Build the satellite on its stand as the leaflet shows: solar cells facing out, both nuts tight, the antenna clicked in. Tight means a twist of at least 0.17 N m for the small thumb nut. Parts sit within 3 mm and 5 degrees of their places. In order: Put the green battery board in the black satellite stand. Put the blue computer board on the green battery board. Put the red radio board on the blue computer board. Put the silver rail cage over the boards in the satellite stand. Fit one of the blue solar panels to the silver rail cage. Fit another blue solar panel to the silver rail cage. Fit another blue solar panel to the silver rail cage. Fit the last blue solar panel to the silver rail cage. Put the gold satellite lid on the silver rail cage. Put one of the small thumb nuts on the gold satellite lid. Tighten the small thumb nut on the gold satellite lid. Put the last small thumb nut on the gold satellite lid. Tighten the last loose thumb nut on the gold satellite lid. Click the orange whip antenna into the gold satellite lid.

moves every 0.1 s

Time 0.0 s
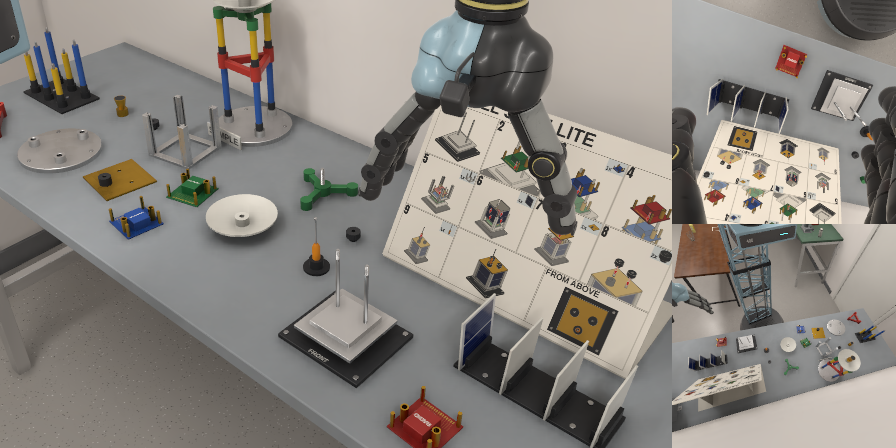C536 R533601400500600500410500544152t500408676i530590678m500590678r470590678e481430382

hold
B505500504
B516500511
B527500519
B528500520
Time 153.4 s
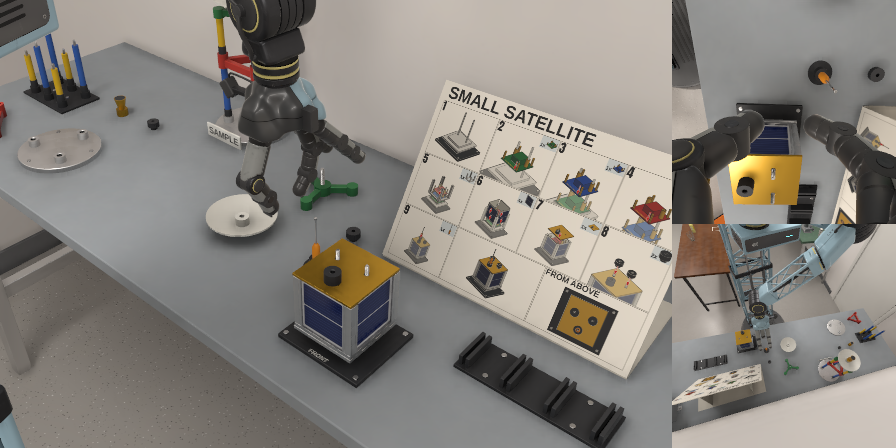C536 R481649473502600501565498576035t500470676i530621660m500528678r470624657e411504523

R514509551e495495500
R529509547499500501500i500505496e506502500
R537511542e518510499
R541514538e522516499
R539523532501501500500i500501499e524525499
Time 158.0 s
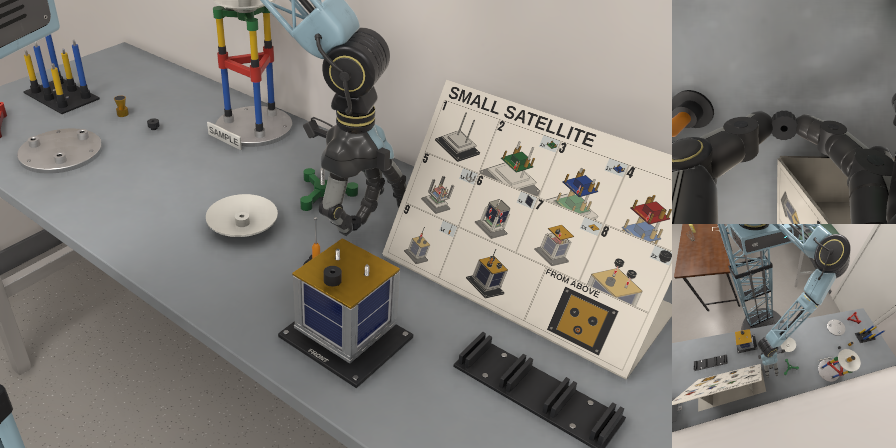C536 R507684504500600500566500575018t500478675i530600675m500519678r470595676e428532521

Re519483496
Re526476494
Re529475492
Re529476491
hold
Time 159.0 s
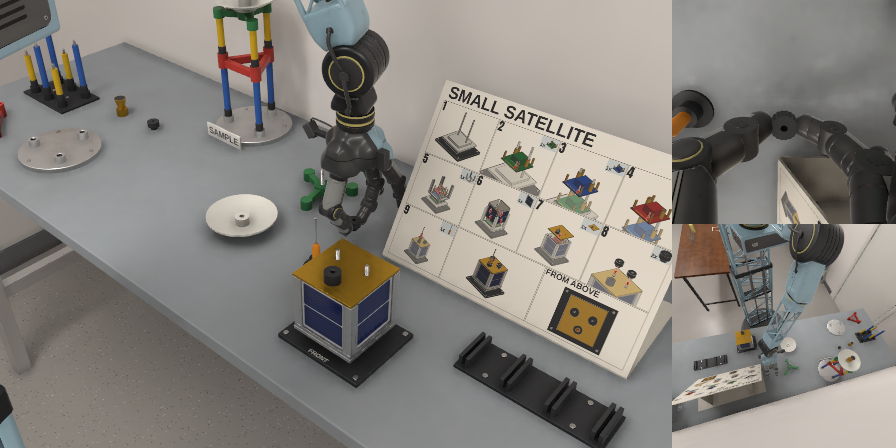C536 R507684504500600500566500575018t500478675i530600675m500519678r470595676e455511511

Re526488484
Re524488484
Re522491485
Re521492485
Re519494486
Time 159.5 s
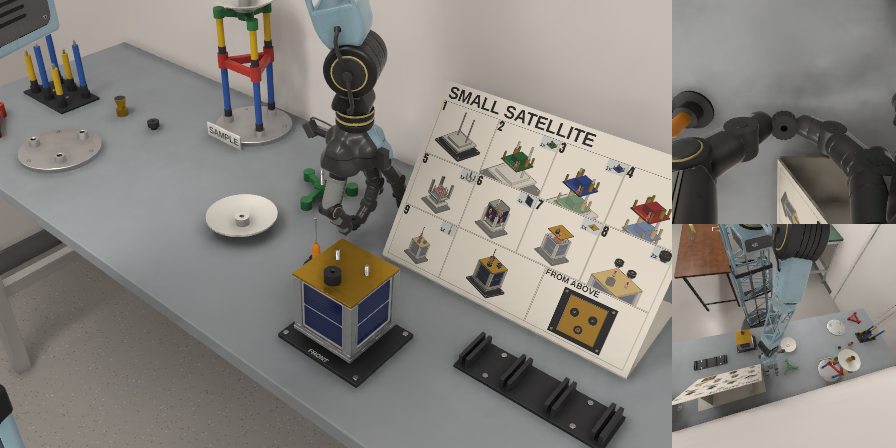C536 R507683504500600500566500575018t500478675i530600675m500519678r470595676e468505503

Re517495487
Re516494487
Re515497488
Re513497489
Re511496490
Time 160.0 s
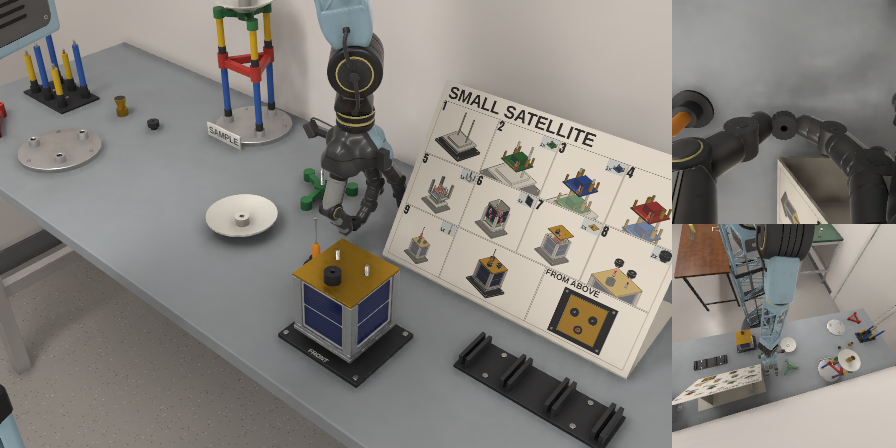C536 R507684504500600500566500575018t500478675i530600675m500519678r470595676e476503497

Re510497491
Re509498492
Re509499492
Re509500492
hold
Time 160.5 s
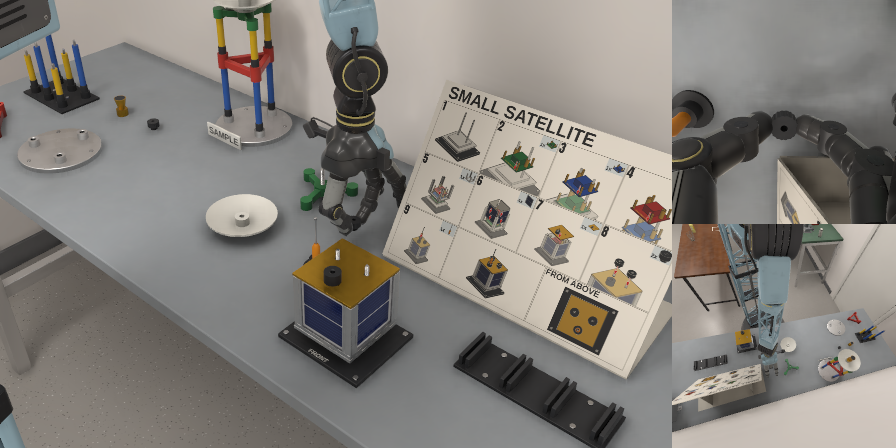C536 R507684504500600500566500575018t500478675i530600675m500519678r470595676e480502493

Re507498493
R500499500
R500488499500499500500
R499475497500496500500e501475493
R500466489500483500500
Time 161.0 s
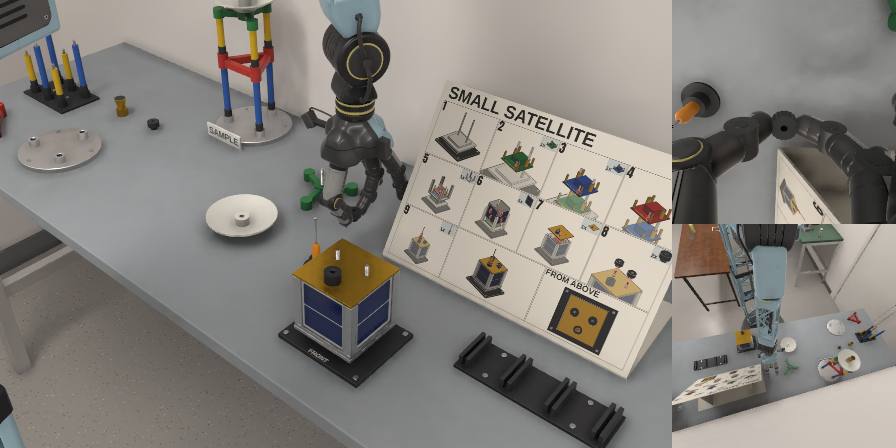C536 R507677503500600500562500578018t500478675i530600675m500519678r470595676e482497490

R502465477500468500500
R503471468500456501500
R502478465500451501500
R502482464499449500500
R502482465499448500500
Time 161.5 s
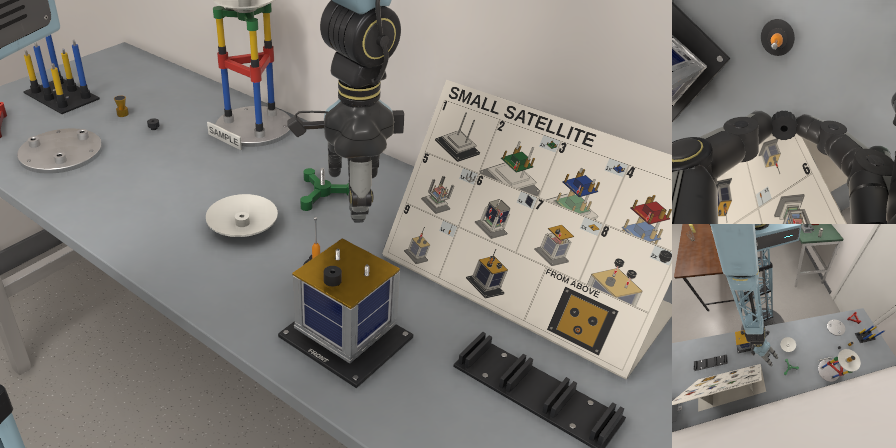C536 R508664486500600500484500599018t500478675i530600675m500519678r470595676e491481475

R501483464499449500500
R502483464500449500500
R502483464500449501500
R502483464500449500500
R502483464500449500500
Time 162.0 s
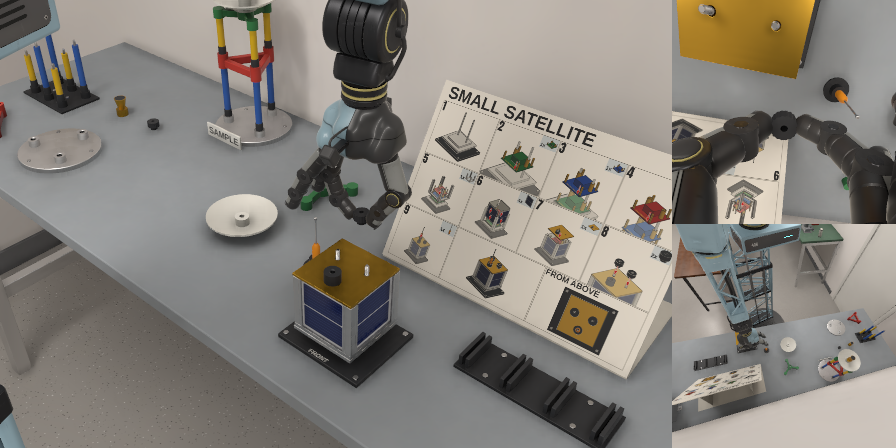C536 R509655467500600501411500545018t500478675i530600675m500519678r470595676e497471459

R501483465499449500500
R502483465499449500500
R502483465500449500500
R502484465500449500500
R502486466500450500500
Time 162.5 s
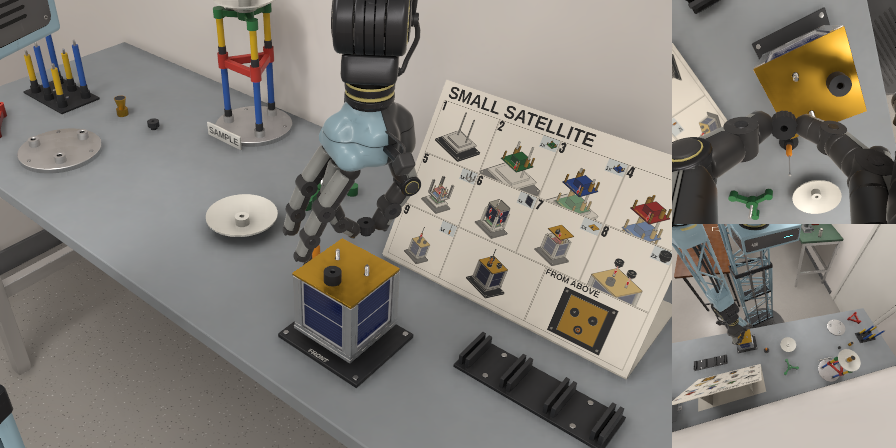C536 R510646449500600500411500454018t500478675i530600675m500519678r470595676e500462445

R501501474500461500500
R500518482499475500500e501518521
R500523492499488500500e500523528
R501514498500496500500e499515520
R499505498e498506511
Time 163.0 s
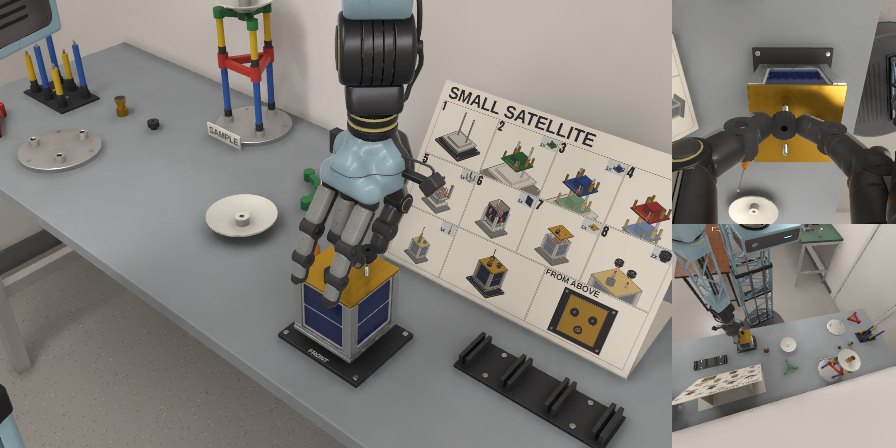C536 R511652442500600500431500427018t500478675i530600675m500519678r470595676e500468449

Re498502506
hold
hold
R500500500499500500500
hold
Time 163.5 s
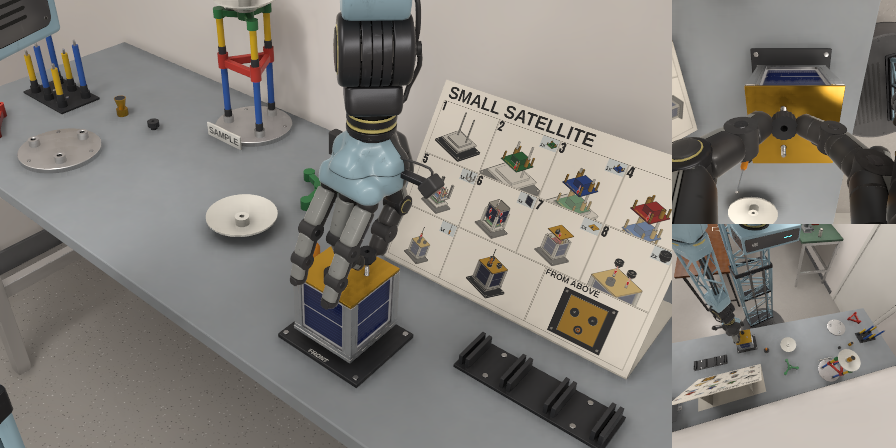C536 R510652442500600500431500427018t500478675i530600675m500519678r470595676e500468451

hold
R500503500
R500505500
R500507500
R500506501e499507510
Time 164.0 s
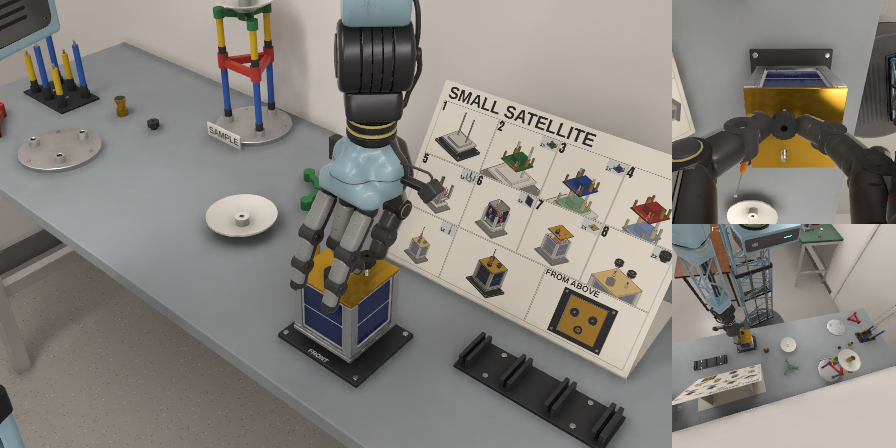C536 R510655442500600500431500427018t500478675i530600675m500519678r470595676e500470452

R500504500e499504507
Re499502504
Re499500502
Re500500501
Re500500500
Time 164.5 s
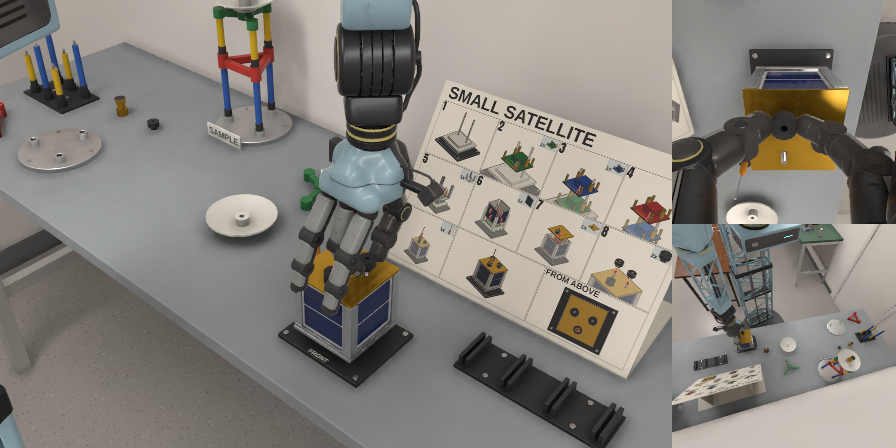C536 R510655442500600500431500427018t500478675i530600675m500519678r470595676e500471454

Re500500500
Re500500500
Re500499500
R500501500t500519492m500469485
R500504500t500520492m500468485
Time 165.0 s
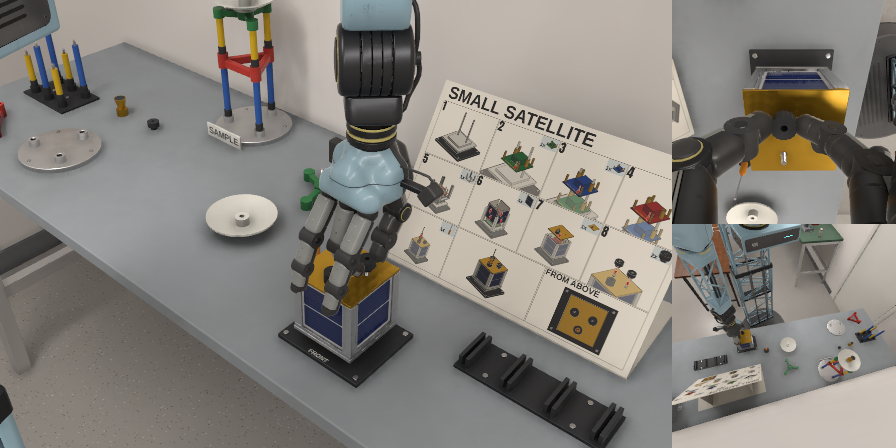C536 R510656442500600500431500427018t500478675i530600675m500519678r470595676e500472454

R499507501500504500500m500467484
R499505501500524500500
R500502501500546500500
R500502500500558500500
R500501501500560500500
